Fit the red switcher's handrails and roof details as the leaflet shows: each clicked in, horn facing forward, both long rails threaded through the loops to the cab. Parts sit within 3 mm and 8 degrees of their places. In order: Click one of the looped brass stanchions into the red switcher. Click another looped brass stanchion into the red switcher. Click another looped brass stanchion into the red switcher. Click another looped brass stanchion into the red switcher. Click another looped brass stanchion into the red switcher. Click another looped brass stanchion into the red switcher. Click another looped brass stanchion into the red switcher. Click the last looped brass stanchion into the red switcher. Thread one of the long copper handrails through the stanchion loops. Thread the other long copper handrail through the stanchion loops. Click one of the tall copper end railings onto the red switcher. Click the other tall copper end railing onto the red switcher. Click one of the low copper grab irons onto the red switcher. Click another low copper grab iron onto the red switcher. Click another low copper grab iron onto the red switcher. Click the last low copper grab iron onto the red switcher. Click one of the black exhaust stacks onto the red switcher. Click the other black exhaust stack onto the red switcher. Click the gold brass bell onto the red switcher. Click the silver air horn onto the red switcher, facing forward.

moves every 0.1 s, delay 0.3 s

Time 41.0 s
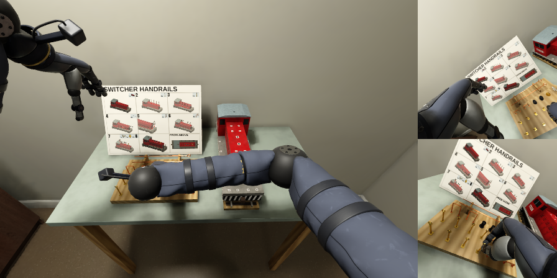C541 R456625336484598508509493599000t515542624i516554625m506543573r490540564l479539558e542576313 L424556349500600500502500400096t515512623i521394624m504394625r487393622l472396602e386569291

Ri501495499r500501498
hold
hold
hold
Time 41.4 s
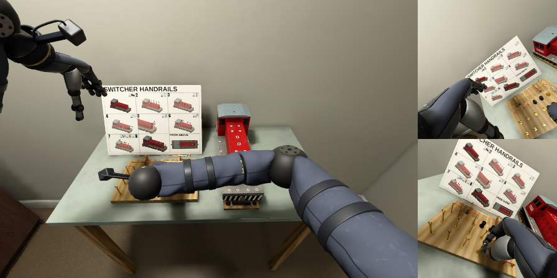C541 R456625336484598508509493599000t515542625i517554626m506543569r490541561l478540555e542576313 L424556349500600500502500400096t515512623i521394624m504394625r487393622l472396602e386569291

R500499500
R500497499
R500494499
R500493499
R500493500
R500493500
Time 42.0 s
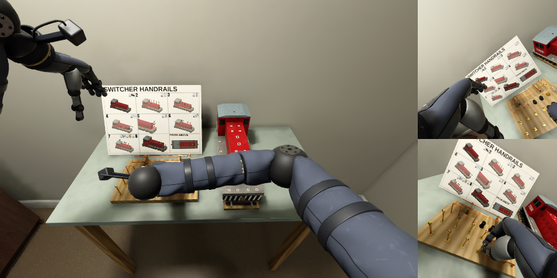C541 R456624335484598508509493599000t515542625i517554626m506543569r490541561l478540555e542575313 L424556349500600500502500400096t515512623i521394624m504394625r487393622l472396602e386568291

R500493500
R500493500
R500494500
R500495499
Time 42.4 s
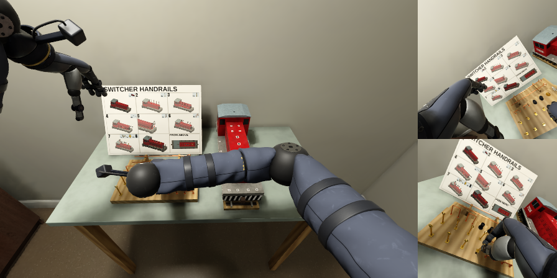C541 R456621335484598508509493599000t515542625i517554626m506543569r490541561l478540555e542574314 L424556349500600500502500400096t515512623i521394624m504394625r487393622l472396602e386569291

hold
hold
hold
R505495501
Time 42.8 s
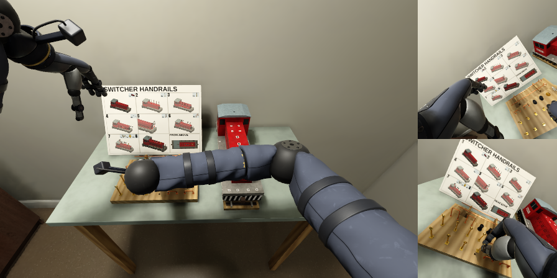C541 R456619335484598508509493599000t515542625i517554626m506543569r490541561l478540555e542573314 L424556349500600500502500400096t515512623i521394624m504394625r487393622l472396602e386569291

R509491501e510499502
R512487501e512498502
R513486501
R514485501
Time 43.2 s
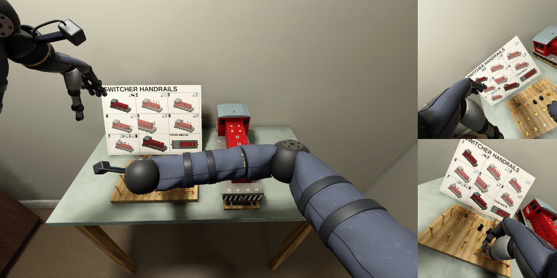C541 R457618335484598508509493599000t515542625i517554626m506543569r490541561l478540555e544572314 L424556349500600500502500400096t515512623i521394624m504394625r487393622l472396602e386569291

R515485501
R516483501t502505498m500501499e516485503
R516482502e516477504
R517481501e517478503
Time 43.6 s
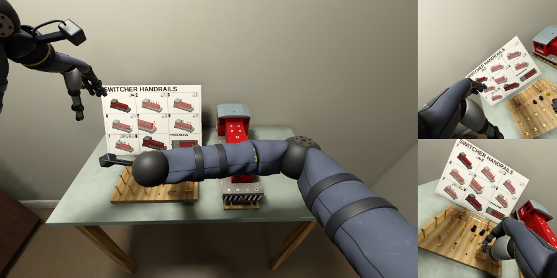C541 R462612336483598508509493599000t515542625i517554626m506543569r490541561l478540555e550569315 L424556349500600500502500400096t515512623i521394624m504394625r487393622l472396602e386569291

R519482501
R522483502
R524486502
R526486503
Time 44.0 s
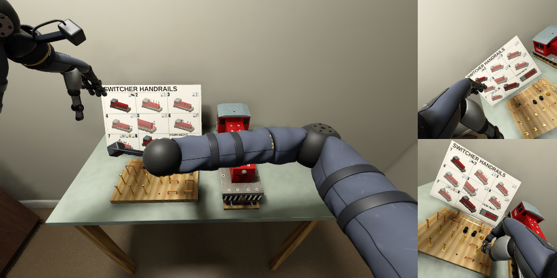C541 R471603336483598508509493599000t516542624i517554626m506544568r490541561l478540555e557561316 L424556349500600500502500400096t515512623i521394624m504394625r487393622l472396602e386569291

R528487503
R529486503
R528485503
R528485502
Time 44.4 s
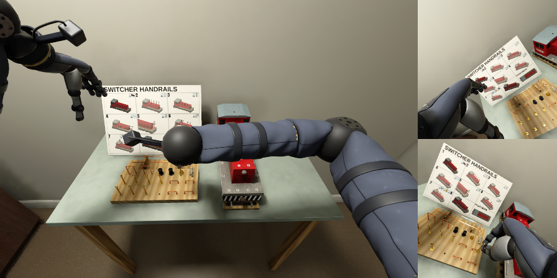C541 R482597338483598508509493599000t516542624i517554626m506544568r490541561l478540555e569558315 L424556349500600500502500400096t515512623i521394624m504394625r487393622l472396602e386569291

R529485502
R529485503
R529486503
R530490503
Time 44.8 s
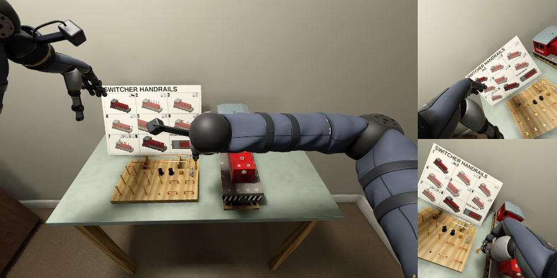C541 R493592339483598508509493599000t516542624i517554626m506544568r490541561l478540555e581555312 L424556349500600500502500400096t515512623i521394624m504394625r487393622l472396602e386569291

R531493504
R532495504
R532497503
R532499503
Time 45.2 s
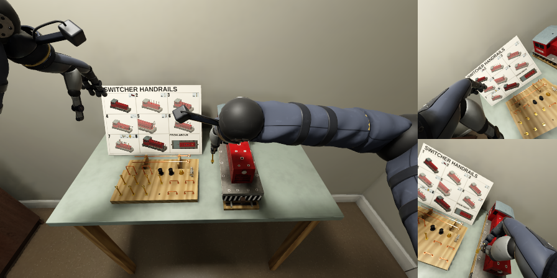C541 R507586340483598508509493599000t516542624i517554626m506544568r490541561l478540555e594553307 L424556349500600500502500400096t515512623i521394624m504394625r487393622l472396602e386569291

R532499503e527507481
R531498503e526510480
R530500504e524508480
R529503504
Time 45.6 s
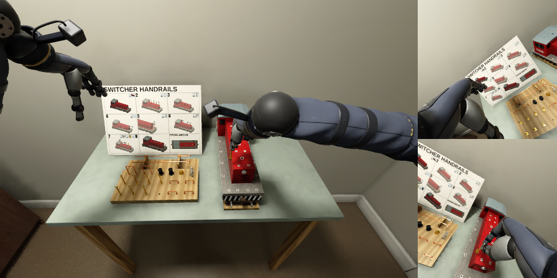C541 R520585341483598508509493599000t516542624i517554626m506544568r490541561l478540555e606554299 L424556349500600500502500400096t515512623i521394624m504394625r487393622l472396602e386569291

R527507504
R524511503
R522513503
R516517502
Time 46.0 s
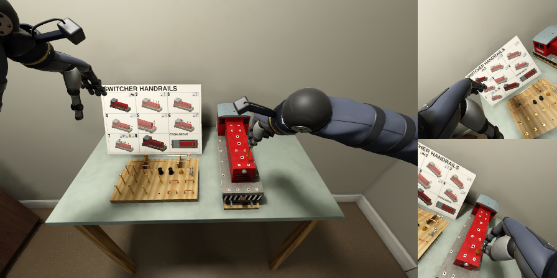C541 R534586343483598508509493599000t516542624i517554626m506544568r490541561l478540555e616556290 L424555349500600500502500400096t515512623i521394624m504394625r487393622l472396602e386568291

R510520501
R504521500
R501521500
R500521500
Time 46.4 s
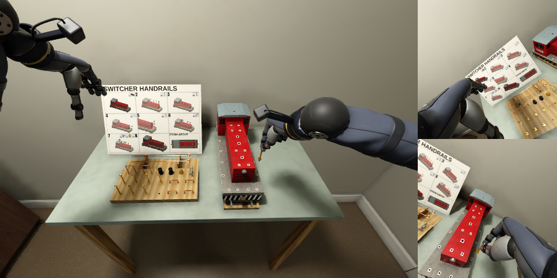C541 R541593344484598508509493599000t516542624i517554626m506544568r490541561l478540555e621560283 L424555349500600500502500400096t515512623i521394624m504394625r487393622l472396602e386568291

R500519500
R500517500
R500514500
R500508500t500504499
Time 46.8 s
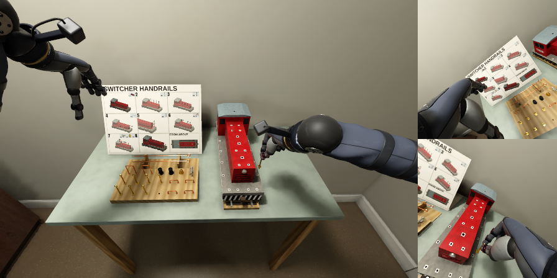C541 R541601344484598508509493599000t516542624i517554626m506544568r490541561l478540555e621563282 L424555349500600500502500400096t515512623i521394624m504394625r487393622l472396602e386568291

R500503500
hold
hold
R500501499
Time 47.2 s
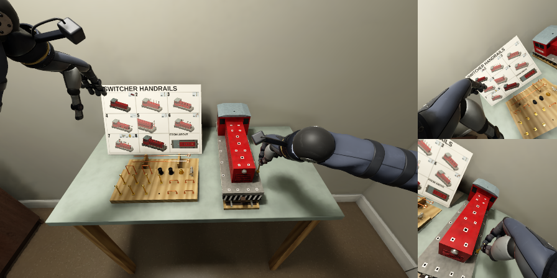C541 R541606344483598508509493599000t516542624i517554626m506544568r490541561l478540555e621565282 L424555349500600500502500400096t515512623i521394624m504394625r487393622l472396602e386568291

R501502499
R501503499
R501504500
R500504500
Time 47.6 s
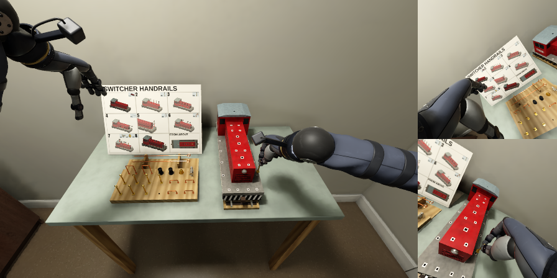C541 R541606344484598508509493599000t516541625i517554626m506544568r490541561l478540555e621565282 L424555349500600500502500400096t515512623i521394624m504394625r487393622l472396602e386568291

R500503500
R500502500
R500502500
hold
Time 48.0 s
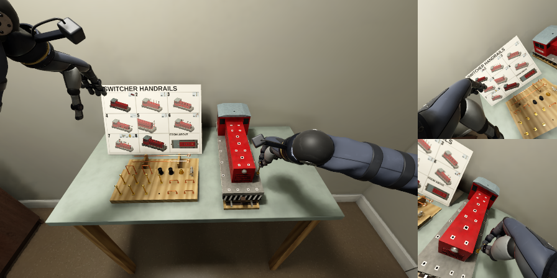C541 R542608344484598508509493599000t515541625i517554626m506544568r490541561l478540555e621566281 L424555349500600500502500400096t515512623i521394624m504394625r487393622l472396602e386568291

hold
hold
R500501499
hold
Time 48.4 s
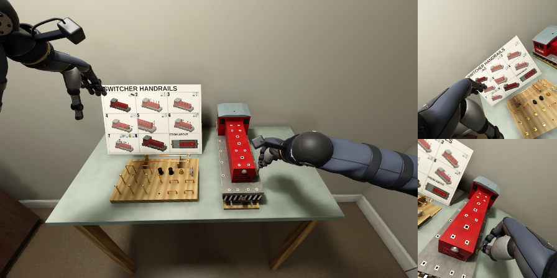C541 R542608344484598508509493599000t515541625i517554626m506544568r490541561l478540555e621566281 L424555349500600500502500400096t515512623i521394624m504394625r487393622l472396602e386568291

R500501500
R500501500
R499502500
R499502500
R500502500
